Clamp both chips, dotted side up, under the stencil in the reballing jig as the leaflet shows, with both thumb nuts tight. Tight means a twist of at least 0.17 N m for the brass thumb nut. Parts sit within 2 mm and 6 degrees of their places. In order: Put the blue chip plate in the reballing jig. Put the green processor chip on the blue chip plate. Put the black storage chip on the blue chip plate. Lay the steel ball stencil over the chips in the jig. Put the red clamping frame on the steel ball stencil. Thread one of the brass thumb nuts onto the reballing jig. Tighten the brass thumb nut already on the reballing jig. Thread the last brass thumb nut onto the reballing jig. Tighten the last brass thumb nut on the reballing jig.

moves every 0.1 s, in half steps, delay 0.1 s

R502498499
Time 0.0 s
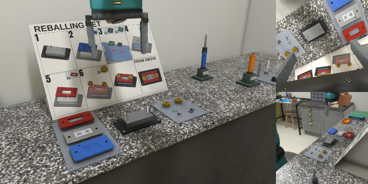C523 R485532378499600499403499477110

E508508
E524526
E540544
E543547
hold
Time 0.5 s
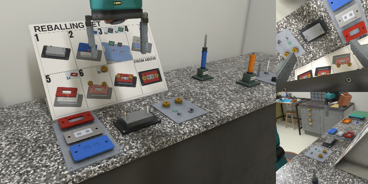C523 R485532378499600499403499477110

hold
hold
hold
hold
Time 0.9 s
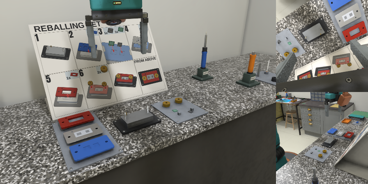C523 R485532378499600499403499477110

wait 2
R496506489500496500494
R489520479500492500500
R479540460500490500500
R471556445501488502500
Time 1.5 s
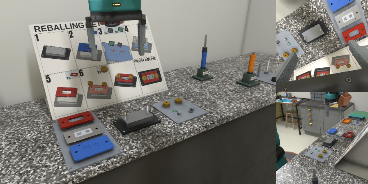C523 R484534377499600499403499475104

R465568432501488502500
R461574426499486502500
R458582428500486500500
R459586429500486500500
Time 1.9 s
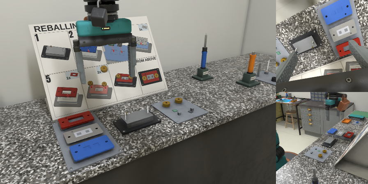C523 R478545366499600499405499467104

R463588433500486500500
R470588441499486502500
R477584458499486502500
R484574471499488502500
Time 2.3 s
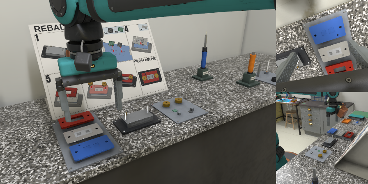C523 R470562354500600499409499459104

R493554483499488502500
R498536490500490500500
R502516496
hold
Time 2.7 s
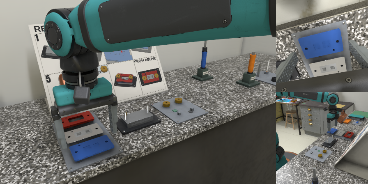C523 R468573350499600499412499452104

R503498499
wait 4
R504496497
R504494497
hold
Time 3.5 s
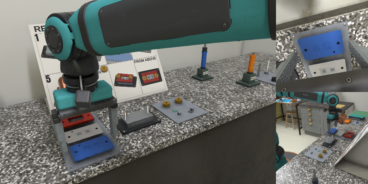C523 R468574350500600499413499451104

hold
hold
R503512499500498500500
R504526497
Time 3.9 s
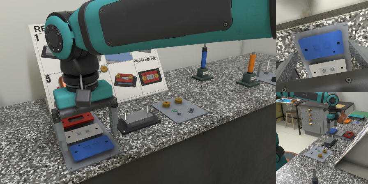C523 R468574350499600499413499451104

R502530497
R502522497
R501510498
hold
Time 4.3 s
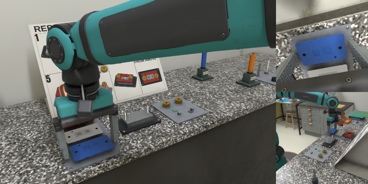C523 R468579350500600499413499451104

hold
hold
R503496499499500502460
R503498499499500502460
R503498499500500500460
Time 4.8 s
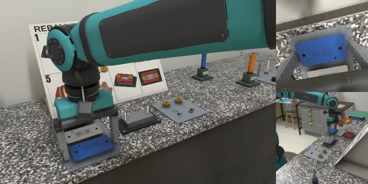C523 R468579350499600499413499450096

R502498497500500500490
R502496497500500500490
R501484498502500501490
R505468503
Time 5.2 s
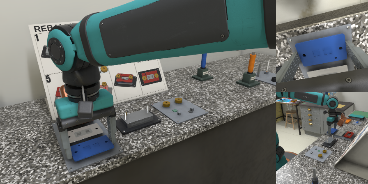C523 R468579350499600499413499451092

R516454516
R531450534
R547458554
R562468570
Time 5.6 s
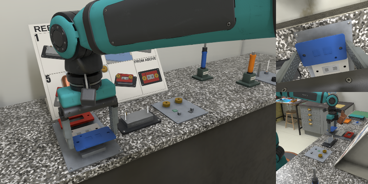C523 R470573353499600499413499450092

R567478580
R570482583
R568486582
R567490577
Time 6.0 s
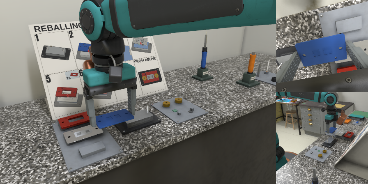C523 R481568366499600499413498451092

R559500566
R548508553
R531514534
R518516517
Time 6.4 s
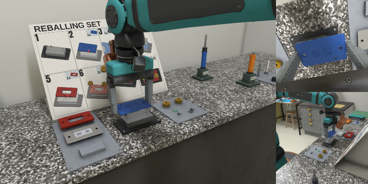C523 R492568379499600499413498451092

R509510505500500500500
R504504500
hold
hold
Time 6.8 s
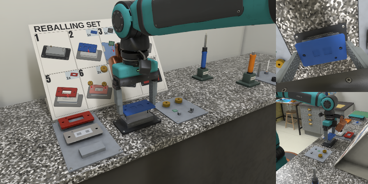C523 R494571382499600499413499451092

R500500500
R500502500
R500510500
R500518500
R501524498
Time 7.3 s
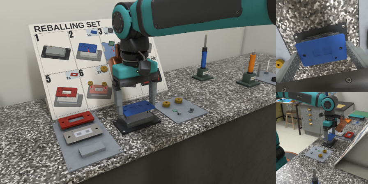C523 R494572382499600499413499451092

R503524499
R503520499
R504514500
hold
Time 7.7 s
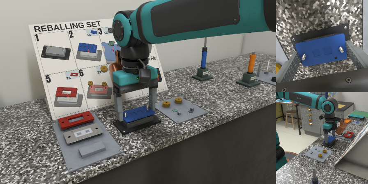C523 R494576382499600499413499451092

hold
R503500499500500500514
R503500499500500500512
hold
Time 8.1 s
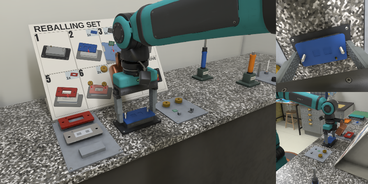C523 R494577382499600499413499450104

hold
R502494497
R501480498
R501466498
